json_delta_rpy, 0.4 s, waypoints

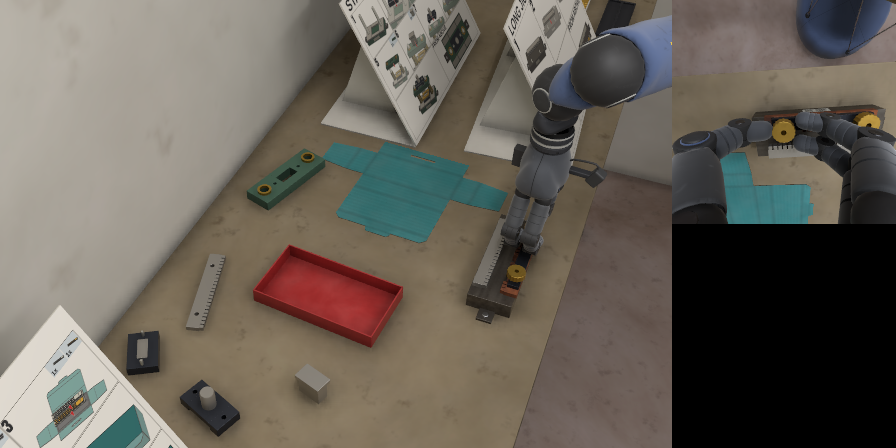R 528 -230 46, 0 1 -100, -22 98 1, 25, tips 0 -25 159, 15 23 160, -15 23 160. Base. Camera 86 670 987, 50 -52 -69, -73 -69 -1

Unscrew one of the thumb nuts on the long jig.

{"arm": {"position": {"x": -0.2, "y": 0.2, "z": -0.2}, "rotation": {"roll": 0.0, "pitch": 0.0, "yaw": 0.1}, "grip": 0.13, "thumb": {"thumb_x": 0.0, "thumb_y": 0.7, "thumb_z": -0.1}, "index": {"index_x": 0.0, "index_y": -5.0, "index_z": 0.0}, "middle": {"middle_x": 0.0, "middle_y": -5.0, "middle_z": 0.0}}, "base": {"forward": -0.1, "left": 0.1, "turn_left": 0.0}}
